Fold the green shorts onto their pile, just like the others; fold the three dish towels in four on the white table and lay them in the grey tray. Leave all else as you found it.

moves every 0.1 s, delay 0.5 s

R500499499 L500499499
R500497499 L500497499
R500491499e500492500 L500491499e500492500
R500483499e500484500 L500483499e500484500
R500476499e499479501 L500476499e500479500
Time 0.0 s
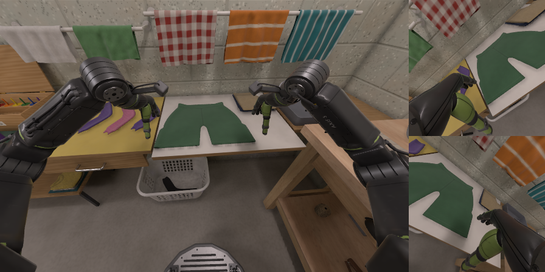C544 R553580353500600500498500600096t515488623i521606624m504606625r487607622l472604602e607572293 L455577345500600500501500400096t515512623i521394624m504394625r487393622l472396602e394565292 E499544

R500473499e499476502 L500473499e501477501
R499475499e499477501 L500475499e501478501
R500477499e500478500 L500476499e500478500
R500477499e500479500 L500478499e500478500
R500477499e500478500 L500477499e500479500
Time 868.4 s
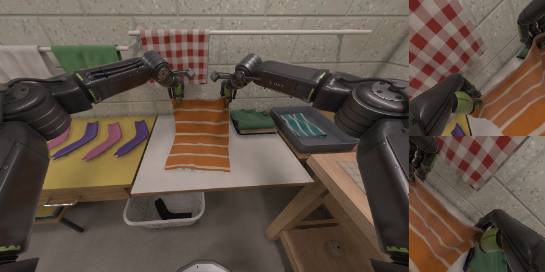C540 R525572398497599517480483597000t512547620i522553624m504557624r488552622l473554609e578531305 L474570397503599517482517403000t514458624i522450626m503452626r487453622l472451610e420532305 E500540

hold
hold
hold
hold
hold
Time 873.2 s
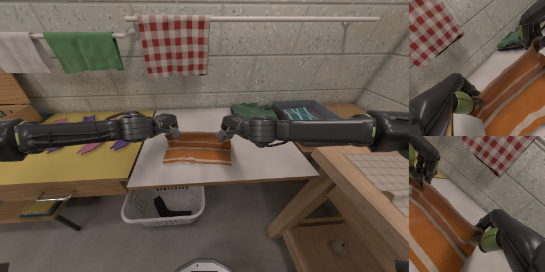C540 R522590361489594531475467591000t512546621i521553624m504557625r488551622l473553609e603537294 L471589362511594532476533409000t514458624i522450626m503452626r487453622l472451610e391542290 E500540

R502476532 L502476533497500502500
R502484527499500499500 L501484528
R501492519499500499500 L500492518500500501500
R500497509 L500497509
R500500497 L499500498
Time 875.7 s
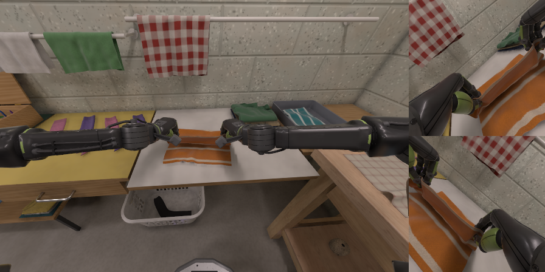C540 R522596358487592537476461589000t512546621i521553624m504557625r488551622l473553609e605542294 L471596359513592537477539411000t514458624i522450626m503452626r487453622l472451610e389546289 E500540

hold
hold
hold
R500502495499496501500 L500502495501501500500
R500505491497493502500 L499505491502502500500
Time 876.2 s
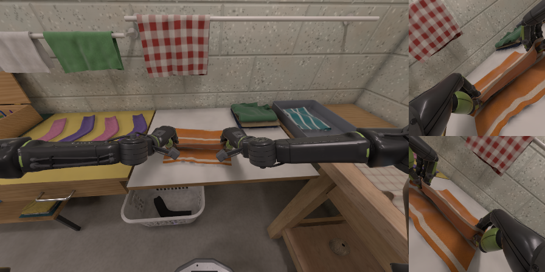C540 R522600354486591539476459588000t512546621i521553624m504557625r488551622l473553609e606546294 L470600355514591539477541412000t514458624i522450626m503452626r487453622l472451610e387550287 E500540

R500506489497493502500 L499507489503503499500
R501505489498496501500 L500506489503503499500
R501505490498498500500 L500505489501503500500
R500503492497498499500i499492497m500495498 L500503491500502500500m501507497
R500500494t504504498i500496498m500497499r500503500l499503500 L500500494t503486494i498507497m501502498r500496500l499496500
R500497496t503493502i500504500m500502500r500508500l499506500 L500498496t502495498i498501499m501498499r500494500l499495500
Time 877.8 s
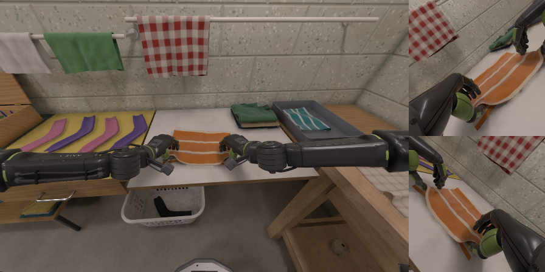C540 R522603344482594528465468588031t515524625i521570625m504570626r487568621l472570609e610544290 L470603345516591538471541413028t515475624i521431625m504432625r488433622l472433609e383553283 E500540

R500484487493499497500t500498500 L501483487494502503500m500498500
R499475491494500497500t500496500i500504500m500504500r500503500l500504500 L501475491494501502500t500504500i500496500m500496500r500496500l500496500
R500467497495500497500t500497500 L500467496494500502500
R500462502495500497500t500496500i500504500m500504500r500504500l500504500e494470492 L500462502495500502500t500504500i500496500m500496500r500496500l500497500
R500461507495500498500i500502500e493472493 L501461507495500502500l500498500
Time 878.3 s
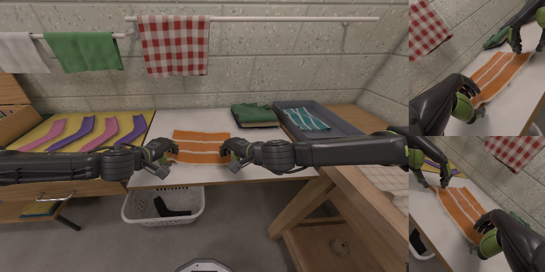C540 R522601335484597519460476588034t515522624i521571625m504571626r487572621l472574609e612540288 L470601336515595529466532412034t515477624i521429625m504429625r487428622l472426609e382548280 E500540

R499465509496500498500e493479495 L501465509495500502500
R499479506e495489498 L501479506
R500492501499500500500 L500492502
hold
L500499498
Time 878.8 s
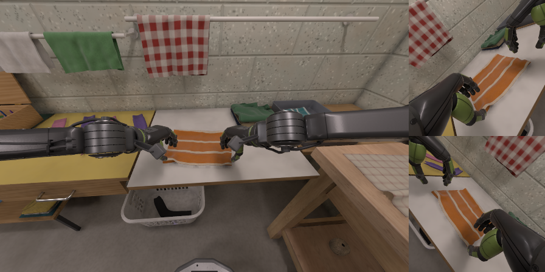C540 R522586333489599508459488590044t515518625i521577625m504576626r487577621l472579609e610527285 L470586334511598519464521409044t515483624i521424625m504423625r487423622l472421609e383538279 E500540

hold
hold
hold
R500500500
hold
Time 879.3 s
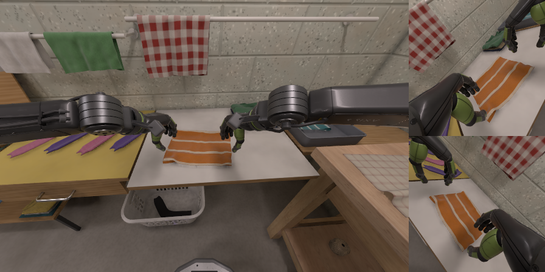C540 R522578335490599505458491591046t515517624i521577625m504578626r487578621l472580609e608522283 L470578336510598515464517408047t515484624i521423625m504422625r487422622l472420609e385532279 E500540

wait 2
R501496499 L500497499
R501490499e500491500 L500490499e500489500
R500482499e500481500 L500481499e500480500
R500476499e499476500 L501475499e501476500
R500474499e500478499 L501475499e501477500
R500475499e500479500 L500475499e500479500
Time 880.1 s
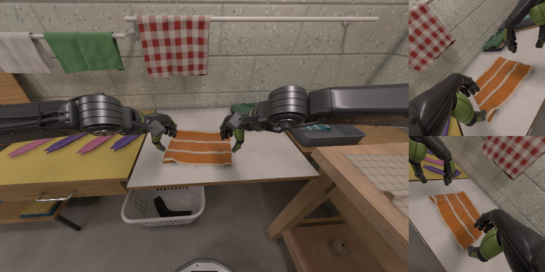C540 R522579335490599505458491591046t515517624i521577625m504578626r487578621l472580609e608522283 L470578336510598515464518408047t515484624i521423625m504422625r487422622l472420609e384532279 E500540

R500481499e500480501 L500480499e500480500
R500490499e500487501 L500489499e500486501
hold
L500500499
hold
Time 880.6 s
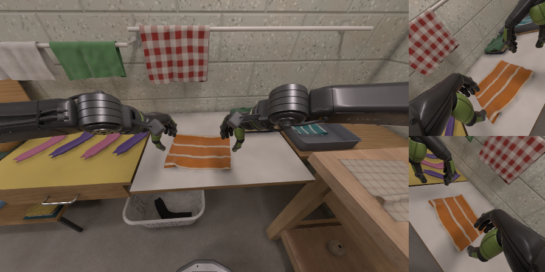C540 R522577335490599505458491590046t515517624i521577625m504578626r487578621l472580609e608521283 L470577336510598515464518408047t515484624i521423625m504422625r487422622l472420609e385531278 E500540

hold
R495500499500504500500t500499500i500501500r500501500 L498500502500502500500l500499500
R490503499500507501500t500498500i500502500m500501500r500502500l500501500 L495503506499503500500t500502500i500499500m500499500r500499500l500498500
R486505499500509501500 L493506508498504499500
R485505499500511501500t500498500i500502500m500502500r500502500l500502500 L492506509498505499500t500502500i500498500m500498500r500498500l500498500
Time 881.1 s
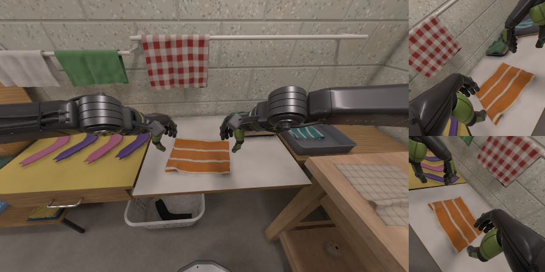C540 R522579335490599505458491591046t515517624i521577625m504578626r487578621l472580609e608522283 L470578336510598515464517408047t515484624i521423625m504422625r487422622l472420609e385532278 E500540

R483506499500512502500 L492506509498506500500
R482506499500513502500t500498500i500502500m500502500r500502500l500502500 L492506510498506500500t500502500i500497500m500498500r500498500l500498500
R482507499500514501500 L492507511497506499500
R481507499500514501500t500497500i500502500m500502500r500502500l500502500 L491507511497506499500t500502500i500498500m500498500r500498500l500498500
R481507499500514502500l500502500 L491507511497506500500m500498500r500498500
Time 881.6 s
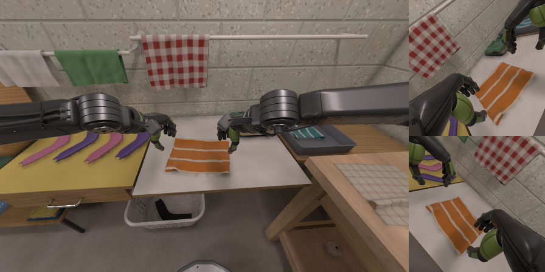C540 R519580335490599506465491593048t515515624i521578625m504578626r487579621l472581609e603520286 L469579338510599514461517409048t515485624i521422625m504422625r487421622l472419609e383533278 E500540

R480508499500515502500t500497500i500503500m500503500r500502500l500503500 L491507512498507500500t500503500i500498500m500497500r500497500l500498500
R480508499500516502500 L491508512498507500500m500498500
R479508499500515502500t501498500i500503500m500503500r500502500l500502500e461498512 L491508512497507499500t500503500i500497500m500498500r500498500l500498500
R479508499500515502500 L491508512497507499500
R480508498500516501500t500498500i500502500m500502500r500503500l500502500 L491508513497507500500t500502500i500498500m500498500r500498500l501498500
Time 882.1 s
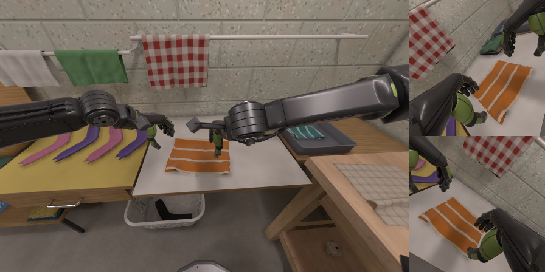C540 R508584335489599508491491599053t515513625i521581625m504581626r487582621l472583609e589518295 L464584344513599507450512414053t515487624i521419625m504419625r487419622l472416609e382537277 E500540

R481508498500515501500l500501500 L491508512497507500500
R481508499500515502500t500498500i500502500m500502500r500502500l500501500 L492507512498507500500t501502500i500498500m500497500r500497500l500498500
R481508499500515502500 L492507512498506500500m500498500
R481507499500514502500t500498500i500502500m500502500r500502500l500501500 L492507511498506500500t500502500i500498500m500498500r500498500l500499500
R481506499500513502500l500501500e471515505 L492507510497506499500l500499500
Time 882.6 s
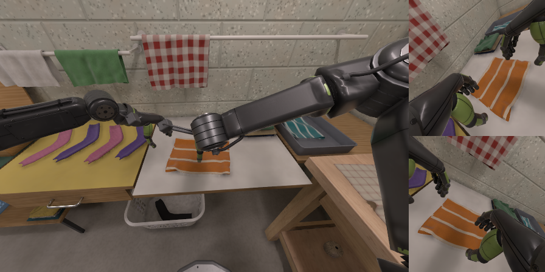C540 R497589336488599510519492598060t515510625i521584625m504584626r487584621l472587609e570517302 L459589351514599500440509421060t514491624i521416625m504416625r487416622l472413609e383541279 E500540

R482506499500513502500t500498500i500502500m500502500r500502500l500502499e475522507 L493507510497506499500t500502500i500498500m500498500r500498500
R484507499500512502500t500498500e478525507 L494506510498506500500l500499500
R486506499500511501500t500498500m500502500r500502500e480525506 L495505509498505500500t500502500i500498500m500498500l500498499
R487505499500510501500e482522504 L494505508498504500500
R489504499500509501500e483516501 L495504506499504500500
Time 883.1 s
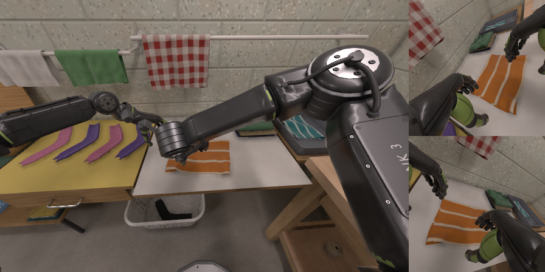C540 R486594335488598513546494589065t515507625i521587625m504587626r487587621l472589609e551521305 L454594358514599493431505428065t515493624i521413625m504413625r487412622l472410609e385545284 E500540

R494502499e489509500 L497502503l501500500
Ll500501501
R501499499
Ll499500500
R501499499 Ll500499500
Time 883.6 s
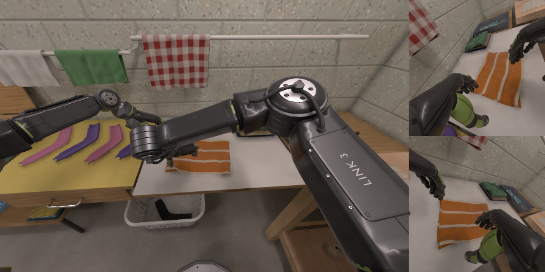C540 R477598336489598515564495576069t515505625i521589625m504589626r487590621l473588610e540533308 L450598363514598487424503435070t515495624i522411625m504411625r487411622l472409608e389549288 E500540

hold
L501499500
R501498499 L502498500
hold
hold
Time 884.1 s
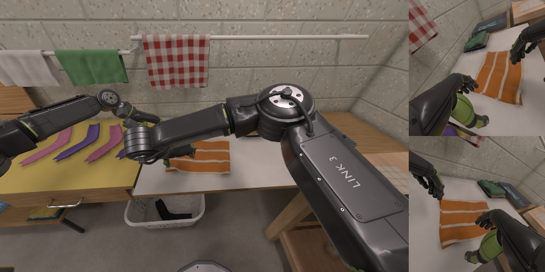C540 R476599336489598516568496573069t515505625i521589625m504590626r487590621l473588610e537535308 L449599364514598487422503437070t515496624i522411625m504411625r487411622l473410609e390550289 E500540

hold
B500502498
B500506490
R501499499 B499513478
B499520467
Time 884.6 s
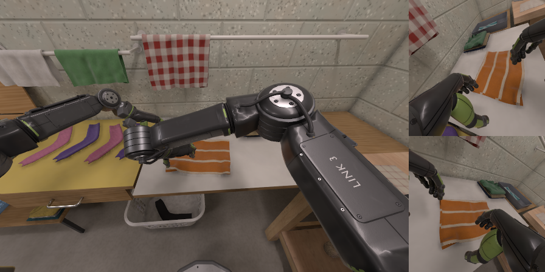C540 R476598336489598516568496573069t515505625i521589625m504590626r487590621l473588610e537534308 L450598364514598487422502437070t515496624i522411625m504411625r487411622l472409608e390550290 E500540

B499526457
B499531447
B499536439
B499541432
B500544426
B500546422
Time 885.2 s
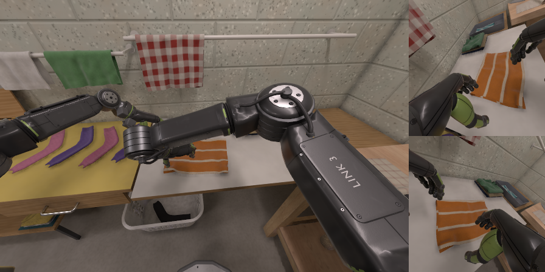C540 R475598336489598516568496573069t515505625i521589625m504590626r487590621l473588610e536534307 L449598364514598487422502437070t515496624i522411625m504411625r487411622l472409608e389550291 E500540

B500547421
B500548420
B500547421
B500545425
B499542429
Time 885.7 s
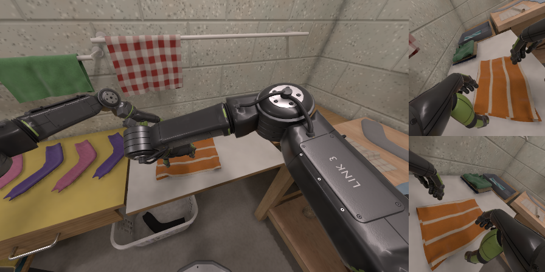C540 R475598336489598516568496574070t515505625i521589625m504590626r487590621l473588610e537535307 L449598365514598487422502437070t515496624i522411625m504411625r487411622l472409608e390550293 E500540

B499538436
B499534443
B499529452
L501499499 B499522462
B500516474
